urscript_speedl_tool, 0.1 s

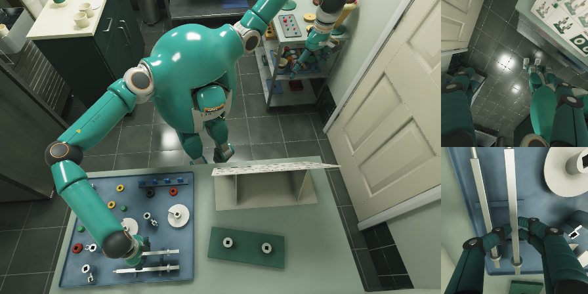R -301 891 92, -1 100 0, -6 0 100, 6, tips 0 -12 144, 12 11 146, -12 11 146. L 305 579 683, 0 100 0, -84 0 -55, 126, tips 0 75 145, 12 -74 147, -12 -74 147. Base. Camera 939, -3 86 51, 100 3 0

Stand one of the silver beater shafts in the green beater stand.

speedl(in_tool([0.000, 0.001, -0.131, -0.03, -0.12, 0.17]), a=5) # right
rq_move(255) # right
set_thumb([0.000, 0.000, 0.000]) # right
set_index([0.000, 0.000, 0.000]) # right
set_middle([0.000, 0.000, 0.000]) # right
speedl(in_tool([0.000, 0.000, 0.000, 0.00, 0.00, 0.00]), a=5) # left
rq_move(0) # left
set_thumb([0.000, 0.000, 0.000]) # left
set_index([0.000, 0.000, 0.000]) # left
set_middle([0.000, 0.000, 0.000]) # left
set_base([0.000, 0.000, 0.00])
